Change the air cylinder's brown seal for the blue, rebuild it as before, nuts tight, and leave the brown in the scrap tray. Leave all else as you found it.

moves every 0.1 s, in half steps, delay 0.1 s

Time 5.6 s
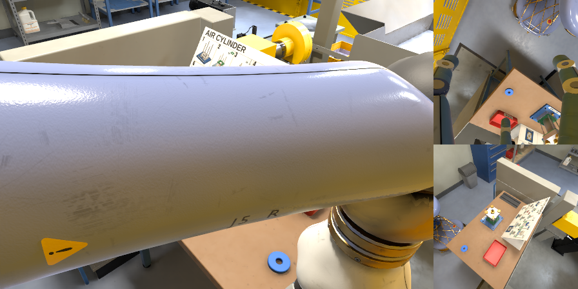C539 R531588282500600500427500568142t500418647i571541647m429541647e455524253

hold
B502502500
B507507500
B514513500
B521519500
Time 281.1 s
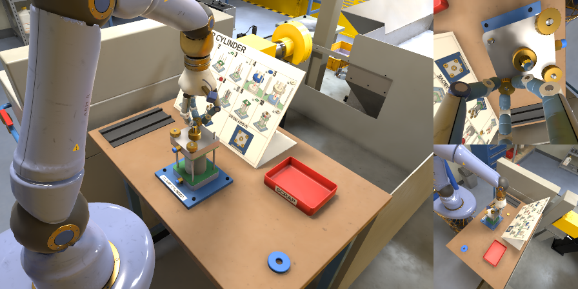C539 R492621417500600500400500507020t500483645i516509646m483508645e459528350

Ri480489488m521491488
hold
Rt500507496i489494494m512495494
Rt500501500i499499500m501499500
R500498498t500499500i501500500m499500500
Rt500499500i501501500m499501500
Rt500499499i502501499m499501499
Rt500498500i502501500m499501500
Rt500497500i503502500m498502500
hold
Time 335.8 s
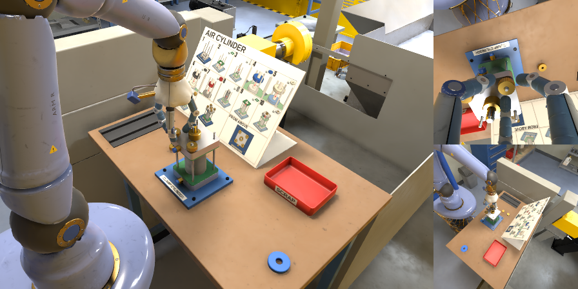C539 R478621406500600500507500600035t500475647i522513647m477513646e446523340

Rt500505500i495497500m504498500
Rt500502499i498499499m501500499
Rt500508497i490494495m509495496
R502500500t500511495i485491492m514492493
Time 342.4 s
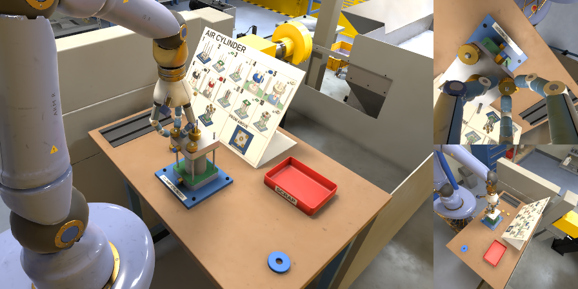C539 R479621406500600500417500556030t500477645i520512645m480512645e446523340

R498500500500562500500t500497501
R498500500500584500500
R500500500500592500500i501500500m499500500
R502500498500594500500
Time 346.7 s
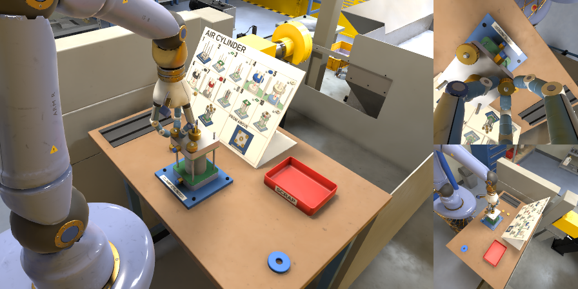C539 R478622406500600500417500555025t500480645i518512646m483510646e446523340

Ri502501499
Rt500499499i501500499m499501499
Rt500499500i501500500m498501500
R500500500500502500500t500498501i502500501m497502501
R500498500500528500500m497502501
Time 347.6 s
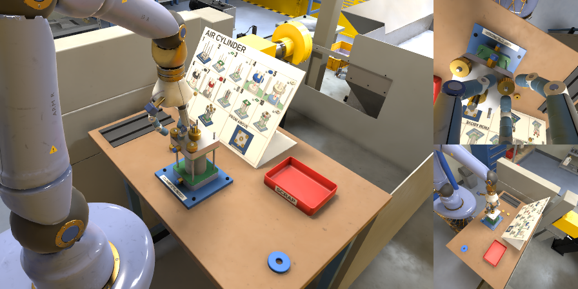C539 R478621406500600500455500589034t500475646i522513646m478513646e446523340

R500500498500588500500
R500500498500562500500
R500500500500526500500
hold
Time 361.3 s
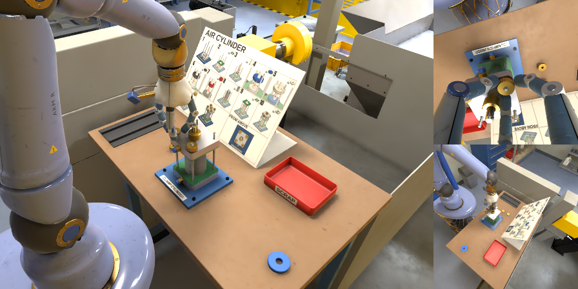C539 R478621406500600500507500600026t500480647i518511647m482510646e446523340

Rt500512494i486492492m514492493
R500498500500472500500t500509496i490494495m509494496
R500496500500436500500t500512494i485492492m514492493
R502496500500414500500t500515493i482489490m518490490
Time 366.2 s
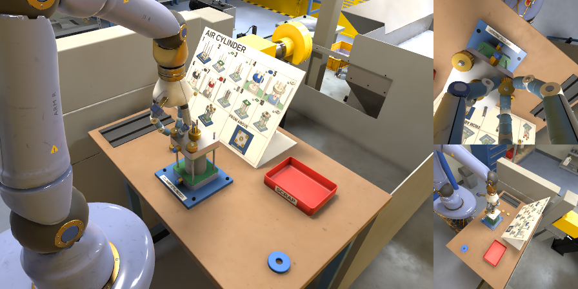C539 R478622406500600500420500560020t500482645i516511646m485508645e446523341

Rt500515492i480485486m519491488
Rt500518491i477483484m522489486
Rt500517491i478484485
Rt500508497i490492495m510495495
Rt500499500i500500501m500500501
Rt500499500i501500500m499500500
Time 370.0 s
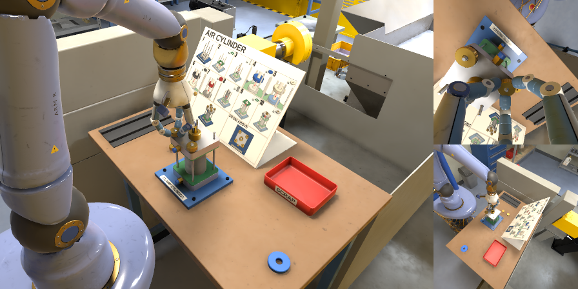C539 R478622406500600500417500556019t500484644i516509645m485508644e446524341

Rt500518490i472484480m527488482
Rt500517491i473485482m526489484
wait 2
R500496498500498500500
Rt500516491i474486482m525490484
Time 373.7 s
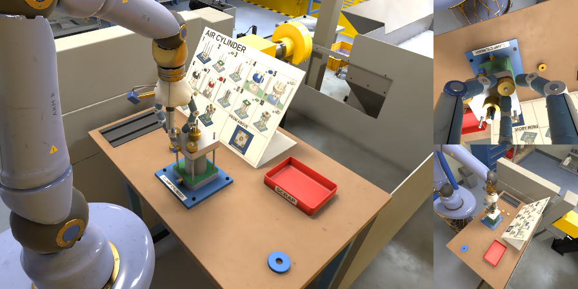C539 R478622406500600500507500600029t500478647i520511646m480512647e446523340

Ri496498500m503498500
Rt500506497i493496497m507496497
Rt500513494i485491492m515491492
Rt500516492i481489489m519489489
Rm518489489
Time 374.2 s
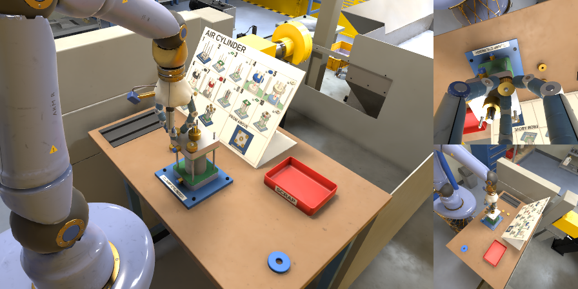C539 R478622406500600500507500600021t500482646i516509645m484509646e446523340

R502498500500472500500i483490490
R502498500500434500500
R500498500500414500500m517490490
R500498500500406500500i484490490
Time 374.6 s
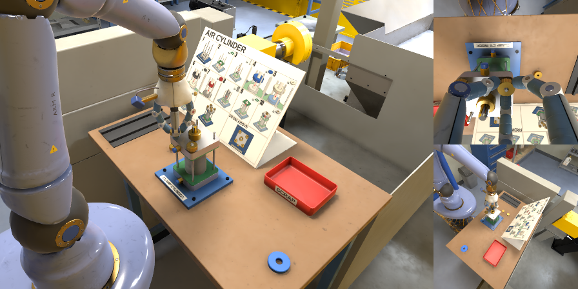C539 R478622406500600500467500594021t500482646i516510645m484509645e446523341

R500498500500406500500
R500498500500410500500
R500498500500438500500
R500498500500474500500i484488491
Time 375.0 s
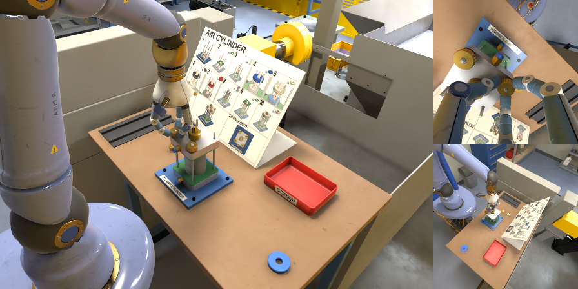C539 R478622406500600499418500558021t500482646i515510645m484509645e446523341

Rt500512495i488490493m514493493
R502498498t500507496i490492494m512495494
Rt500507497i491493495m511496495
Rt500503499i496497498m505498498
Rt500499500i499500500m500499500
Ri501500500m499500500
Rt500498500i501500500m499500500
Rt500498500i502500500m499501500
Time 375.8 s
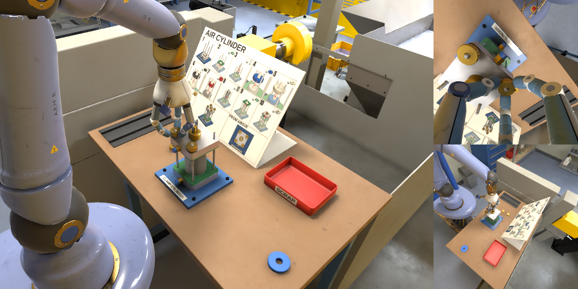C539 R478621406500600500417500556024t500482646i518511646m482510646e446523340

Rt500496500i503501499m497501499
Rm497501499
hold
Rt500497501i501501501m498501501
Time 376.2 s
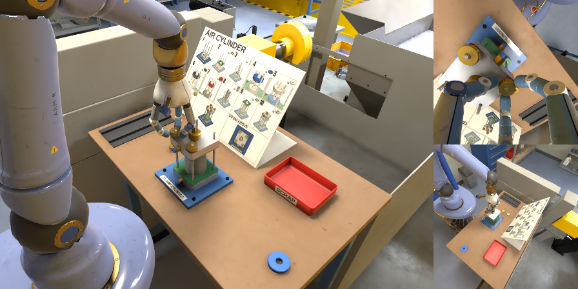C539 R478621406500600500417500556030t500478646i520512645m479511645e446523340

R500500500502502500500t500497501i502501501m499502501
R500498500502528500500t500497501m499502501
R500498500500564500500
R498500500498586500500
R498500500500594500500t500499500
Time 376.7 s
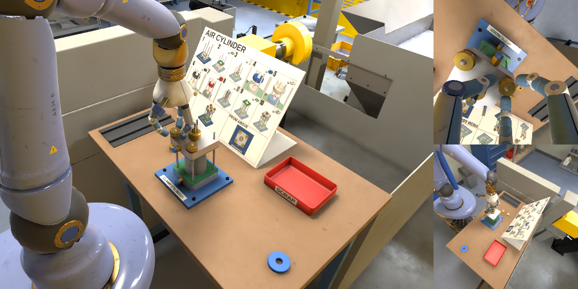C539 R478621406500600500439500579035t500475647i522513646m478513646e446523340

R500500500500594500500
R500500500500590500500
R500500500500560500500
R500498500500524500500
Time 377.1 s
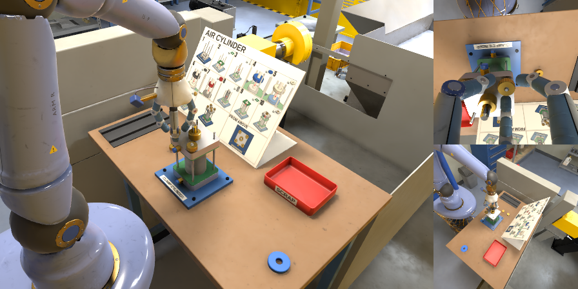C539 R478621406500600500502500600035t500474647i522513646m478513646e446523340

hold
hold
Rt500501500
Rt500505500i497498500m504498500
hold
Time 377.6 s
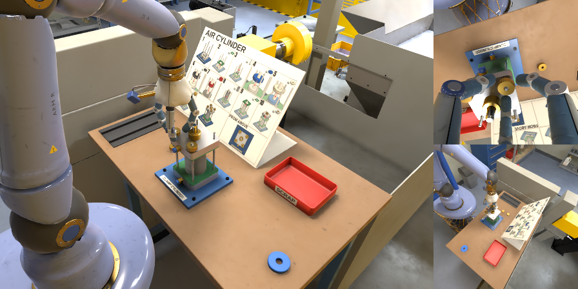C539 R478621406500600500507500600035t500475647i522513646m478513646e446523340

Rt500505500m504498500
Rt500503500i497498500m503498500
Rt500502499m502498499
Rt500511495i487492494m514492493
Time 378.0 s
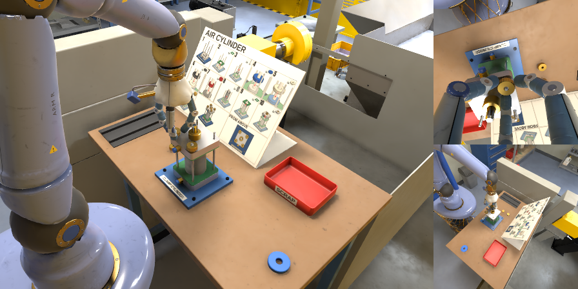C539 R478621406500600500507500600022t500481646i517510646m484509646e446523340

Rt500518491i478487487m522487487
Rt500516493i481489489m519489489
R500498500500474500500t500514493i483490490m517491490
R498498500500436500500t500512494i484490491m515492492
R500500500500412500500
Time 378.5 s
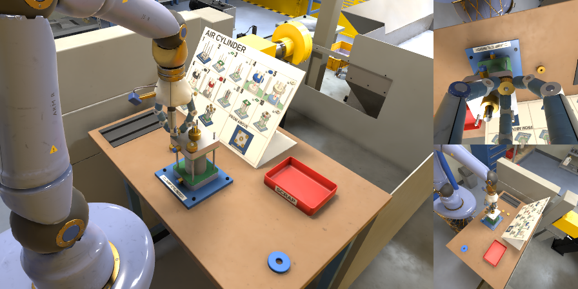C539 R478621406500600500484500599020t500482646i516510646m485508645e446523340

R500498498500404500500t500513493i483489490m517491490
R500498498500406500500t500514493i482488489m518491489
R500498498500412500500t500515493m519490489
R500498498500440500500t500514493
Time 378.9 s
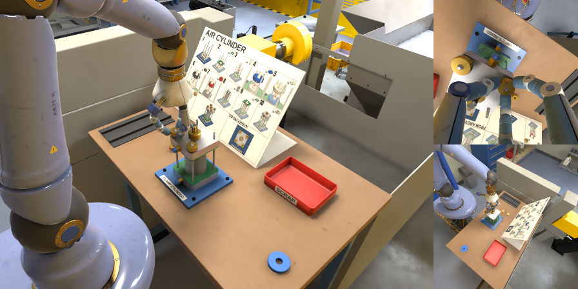C539 R478621406500600500424500565020t500483645i516510646m484509645e446523340

R500498498500474500500
Rm519491489
hold
Rt500512495i484489491m517492491
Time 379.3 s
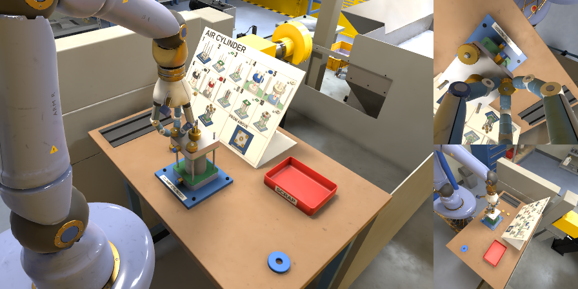C539 R478621406500600500417500555021t500482646i517511646m484509646e446523340

Rt500506498i493495497m508496497
Rt500499500i500500501m500499500
Ri501500500m499500500
Rt500498499i501501499m499501499
Rt500498499i502501499m499501499
Rt500496500i503502500m498501500
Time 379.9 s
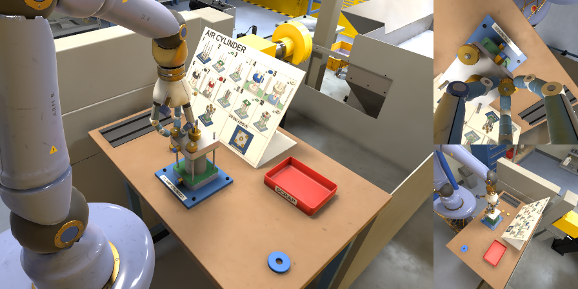C539 R478621406500600500417500556026t500480645i518512646m481510646e446523340

Rt500497500m498501500
R500500500500502500500i501500500
R500500500500528500500t500498500i501500500m498501500
R500500500500564500500t500498501i501500500m498501500
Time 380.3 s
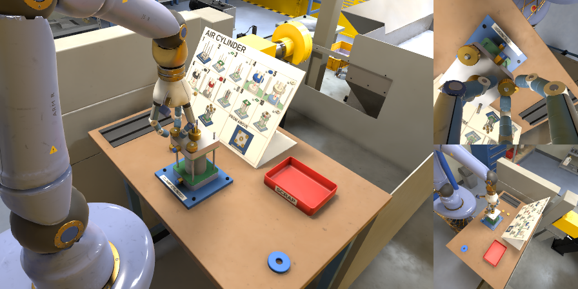C539 R478621406500600500422500563031t500477645i520513646m480511646e446523340

R500500500500586500500t500498501i502500500m498501500
R500498502500594500500t500498501i502500501
R500498502500594500500m499501501
R500500500500590500500
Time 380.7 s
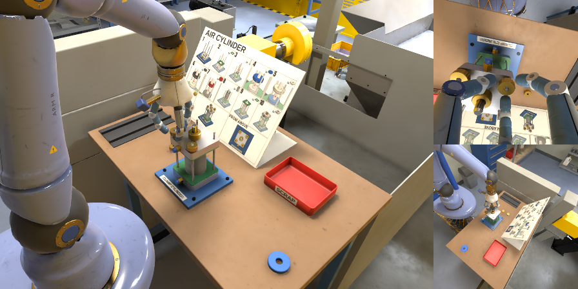C539 R478621406500600500480500598035t500474646i523513647m478512646e446523340

R500500500500562500500
R500500500500524500500
hold
hold
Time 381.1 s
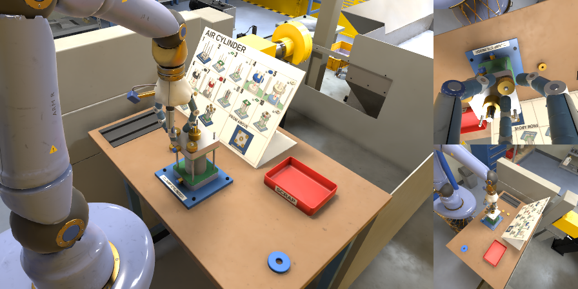C539 R478621406500600500507500600036t500474647i523513647m477513647e446523340

Rt500501500i498499500m502499500
Rt500505500i495497500m505497500
hold
Rt500505500i495498500m505498500
Rt500506498i492495496m509495496
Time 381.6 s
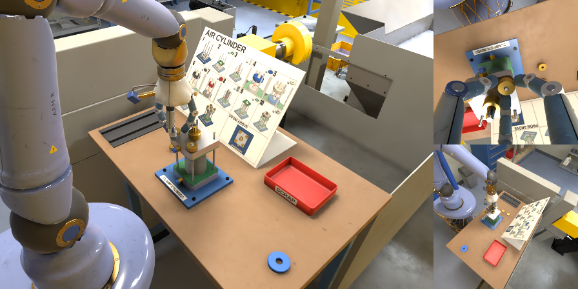C539 R478621406500600500507500600026t500479647i518511647m482510647e446523340

Rt500515493i480489489m519489489
Rt500510496i486492493m513492493
R500498500500474500500m512493494
R500498500500436500500i487493493m513493493
R500498500500412500500t500509496i487492493
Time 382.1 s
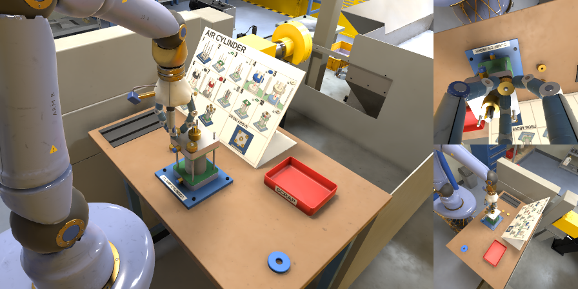C539 R478621406500600500492500600021t500481646i516510646m484509646e446523340

R500498500500406500500t500510495i486492492m514493492
R500500500500408500500t500511495i485491492m515493492
R500500500500410500500m516493492
R500500500500438500500i484490491m516492491
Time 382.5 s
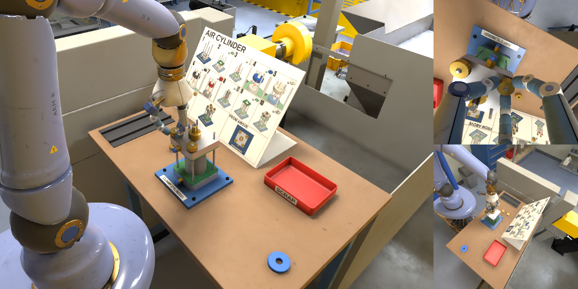C539 R478621406500600500430500571021t500482646i516510646m484509646e446523340

R500500500500476500500
Rt500511495m516492492
R500500498500500500500
hold
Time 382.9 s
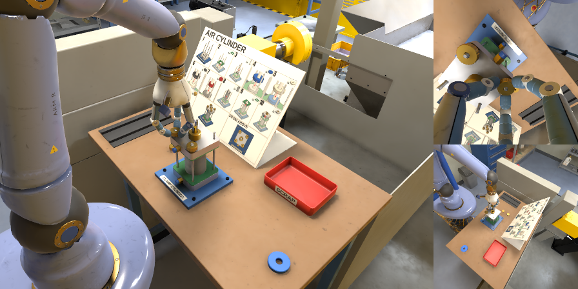C539 R478621406500600500417500556022t500481646i517510646m483509646e446523340

Rt500510495i486492492m515493492
Rt500504498i494496497m507497497
Rt500499500i501500500m500499500
Rt500499500i501500500m499500500
Rt500498500i501501500m499501500
Rt500498500i502501500m499501500
Rt500496500i503502500m497502500
Rt500497500m497502499
Ri502501500
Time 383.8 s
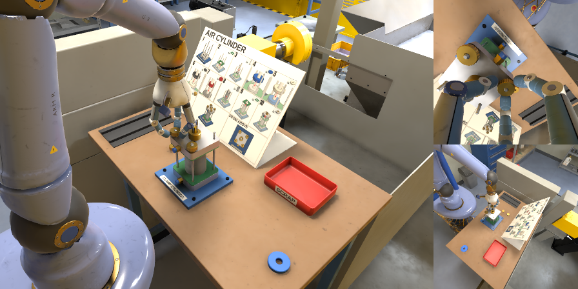C539 R478621406500600500417500556030t500477646i520512646m480511646e446523340

Rt500498500i502501500m498501500
Rm499501501
R500500500500528500500t500498501m499501501
R500500500500564500500
R500500500500586500500
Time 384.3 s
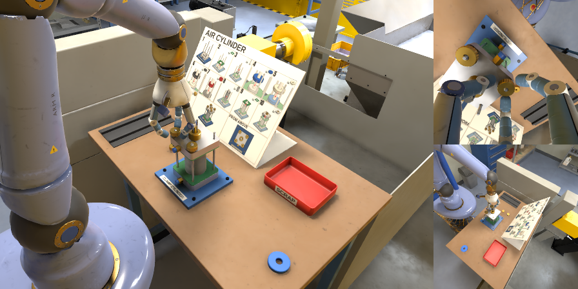C539 R478622406500600500427500568035t500474646i522513646m478513647e446523340

R502500500500594500500i501500500
R502500500500594500500
R500498500500590500500
R498498500500562500500
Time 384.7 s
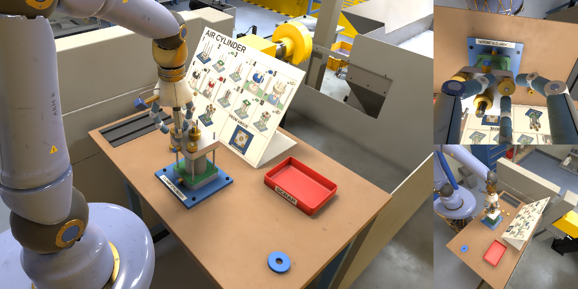C539 R478622406500600500488500599036t500474647i523513646m478513647e446523340

R498500500500524500500
hold
hold
Rt500502500i499500500m501500500
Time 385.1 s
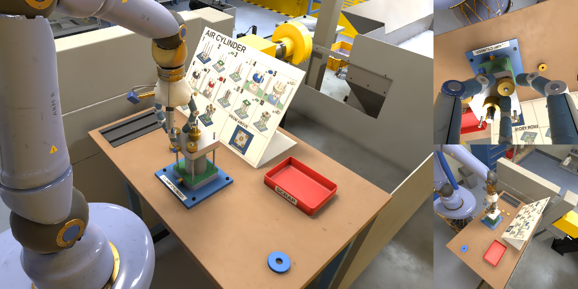C539 R478622406500600500507500600035t500474647i523513646m478513647e446523340

Rt500505500i496498500m504498500
Rt500505500
Rt500505500i496498500m504497500
Rt500502499i498499499m502499499
Rt500511495i487492494m514492493
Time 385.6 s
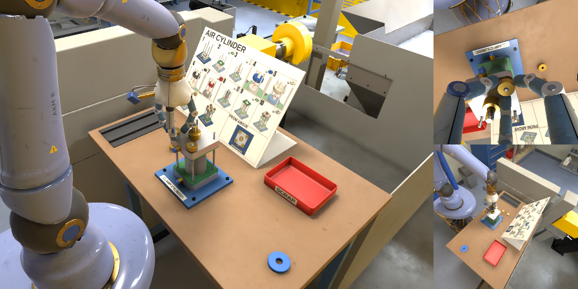C539 R478622406500600500507500600026t500480647i519511646m482510646e446523340

Rt500519491i478487487m523487487
R500498500500474500500t500523488i473484482m527484482
R500498500500436500500
R500496500500412500500t500520489i476485484m524487484
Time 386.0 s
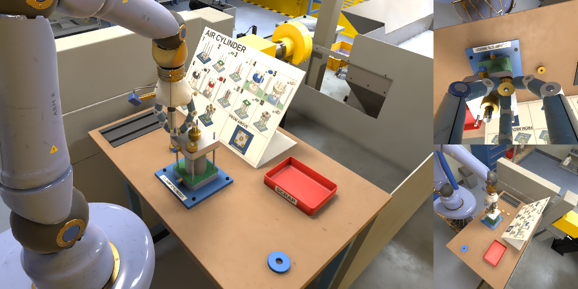C539 R478622406500600500484500599020t500482646i515510645m485508645e446523340

R500496498500406500500t500518490i479485486m522489486
R500496498500406500500t500517491i481486487m521490487
R500496498500412500500t500516492i482486488m520490488
R500498498500438500500
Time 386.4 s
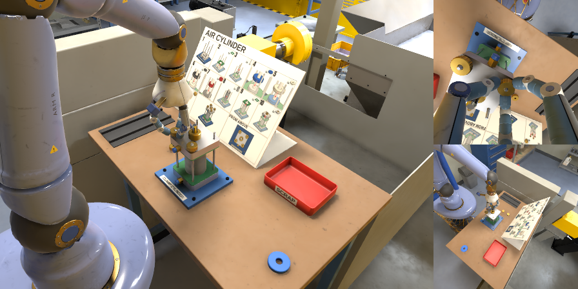C539 R478622406500600500424500565020t500482646i515511645m484508645e446523340

R500498498500474500500m520491488
Ri483486489m520491489
Rt500515493
Rt500514493i484487490m518492490
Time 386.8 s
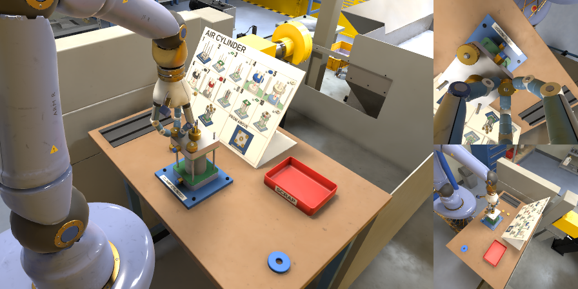C539 R478622406500600500417500556020t500482646i516510645m484509645e446523340

Rt500506497i493494496m509496496
Rt500500499i500501500m500499500
Rt500499500i501501500m499500500
Rt500499500i501501500m499501500
Rt500498500i502500500m499501500
Rt500496500i503501500m498501500
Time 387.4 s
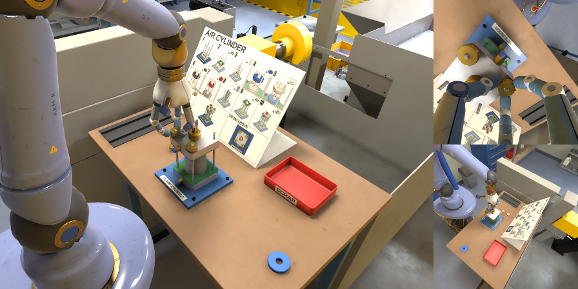C539 R478621406500600500417500556025t500480646i517512646m482510646e446523340

Rt500497500m498501499
Ri501501500
Rt500498500i501500500m498501500
R500498500500502500500i502500501m498501501
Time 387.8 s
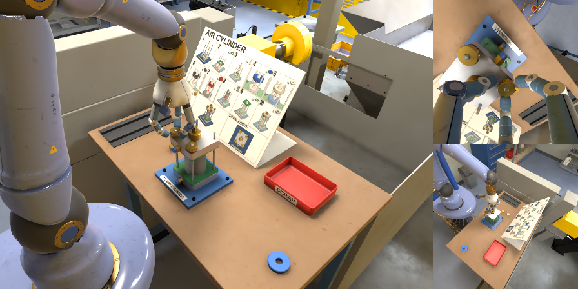C539 R478621406500600500417500556031t500477646i520513646m480511645e446523340

R500498500500528500500t500498501m498502501
R500498500500564500500
R500500500500586500500i501500500
R500500500500594500500t500499500i501500500
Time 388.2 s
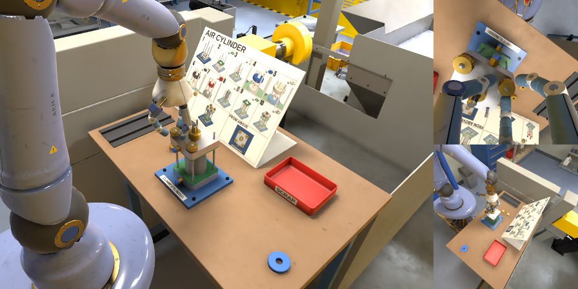C539 R478621406500600500446500584034t500475647i521513647m478513646e446523340

R500500500500594500500
R502500500500588500500
R502500500500560500500
R500500500500526500500
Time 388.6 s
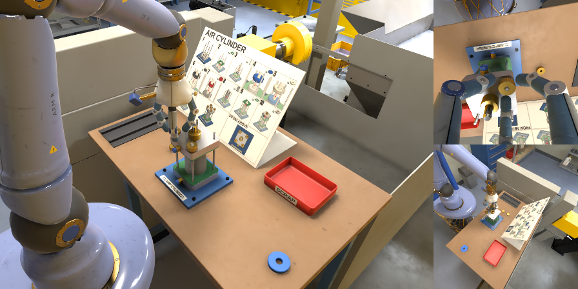C539 R478621406500600500505500600035t500474647i522513647m478513646e446523340

hold
hold
Rt500501500i499499500
Rt500505500i496497500m504498500
hold
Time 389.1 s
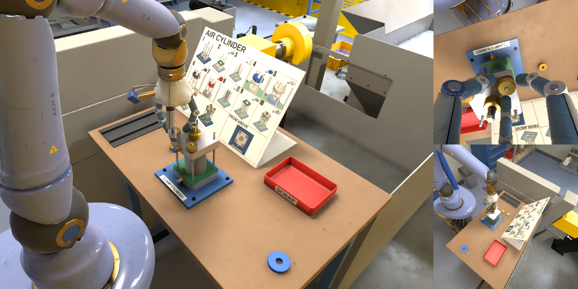C539 R478621406500600500507500600033t500475647i521512647m478513646e446523340

Rt500505500i495498500m504498500
Rt500501499i498499499m501499499
Rt500510496i486492493m512493494
Rt500519490i475486484m523486485
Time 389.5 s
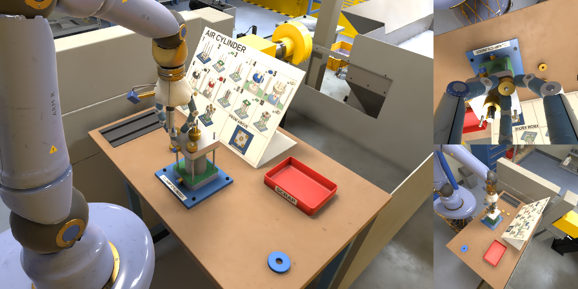C539 R478621406500600500507500600023t500481645i518510646m483510645e446523340

Rt500526484i466481473m531482476
Rt500522486i469483476m528484479
R502498500502472500500t500516492i475487484m521489487
R502498502500434500500
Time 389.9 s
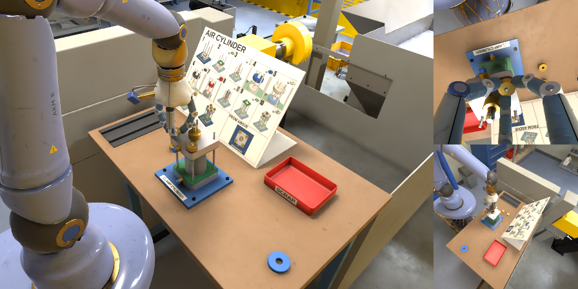C539 R478622406500600500499500600019t500483644i517509645m485508644e446523340

R502498502500414500500t500518490i472485481m525488484
R502498502500406500500t500522487i469483477m528486480
R502498500500406500500t500524485i467482474m531485477
R502498500500410500500
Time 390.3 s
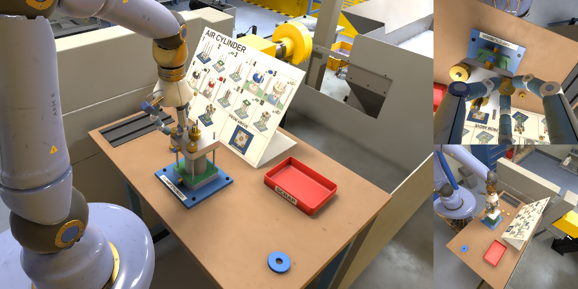C539 R478622406500600500436500577019t500484644i517509645m485508644e446523340

R502496500500438500500t500523486
Ri466482474
R500498500500496500500t500521488i469483477m529486480
Rt500523486i466482474m531484477
